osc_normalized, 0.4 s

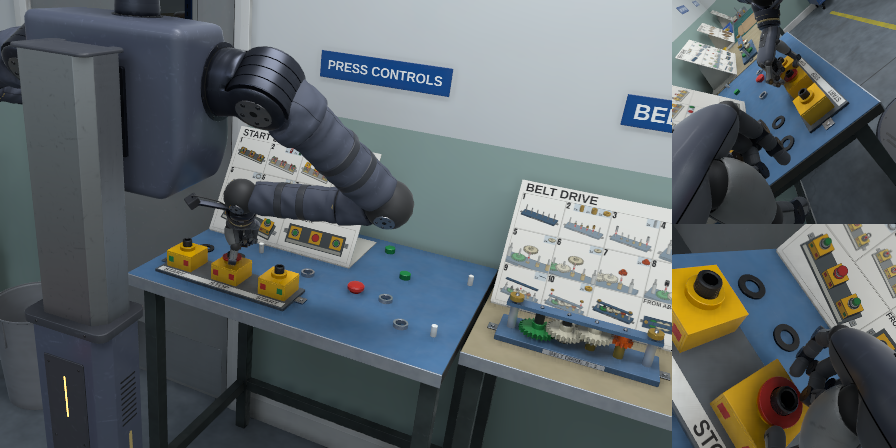R 328 -31 56, 0 3 -100, 90 43 1, 30, tips 16 16 107, 16 78 107, 6 44 72, -10 40 62, -22 40 55. L 398 359 171, -5 -26 -97, 16 95 -26, 19, tips 15 -23 125, 15 -70 125, 6 -43 74, -10 -41 66, -22 -39 59. Camera -843 -676 700, 88 30 -38, 36 -93 8

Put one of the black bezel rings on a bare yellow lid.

[0.099, 0.111, 0.157, -0.017, 0.007, 0.080, 0.37, 0.000, 0.000, 0.000, 0.000, 0.000, 0.000, 0.000, 0.000, 0.000, -0.001, 0.008, 0.020, 0.003, -0.005, 0.027, 0.000, 0.000, 0.000, 0.000, 0.000, 0.000, 0.60, 0.000, 0.000, 0.000, 0.000, 0.000, 0.000, 0.000, 0.000, 0.000, 0.000, 0.000, 0.000, 0.000, 0.000, 0.000]
